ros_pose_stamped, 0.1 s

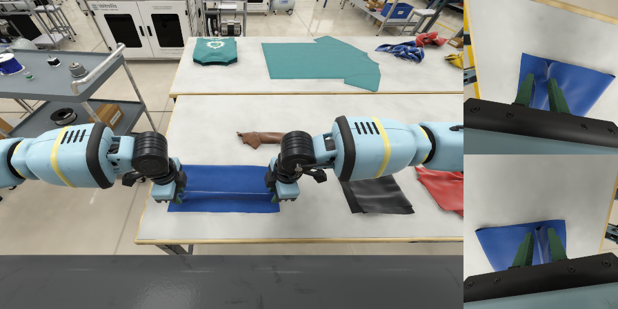R 405 -130 848, 0 5 -100, -100 -9 0, 26. L 401 162 851, 0 -5 -100, 100 0 0, 26. Base. Head 0 52. Camera 160 0 1362, 62 0 -79, 0 -100 0
right_pose: {position: {x: 0.4050, y: -0.1301, z: 0.8485}, orientation: {x: -0.738, y: 0.674, z: 0.019, w: 0.019}}
right_gripper: {position: 0.0259}
left_pose: {position: {x: 0.4008, y: 0.1622, z: 0.8514}, orientation: {x: 0.706, y: 0.707, z: -0.018, w: 0.019}}
left_gripper: {position: 0.0264}
base: {forward: 0.0000, left: 0.0000, turn_left: 0.000}
head: {pan: 0.000, tilt: 0.908}

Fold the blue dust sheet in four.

right_pose: {position: {x: 0.4063, y: -0.1296, z: 0.8733}, orientation: {x: -0.770, y: 0.637, z: 0.017, w: 0.018}}
left_pose: {position: {x: 0.4002, y: 0.1613, z: 0.8720}, orientation: {x: 0.692, y: 0.721, z: -0.018, w: 0.019}}
base: {forward: 0.0002, left: 0.0000, turn_left: 0.000}
head: {pan: -0.001, tilt: 0.907}
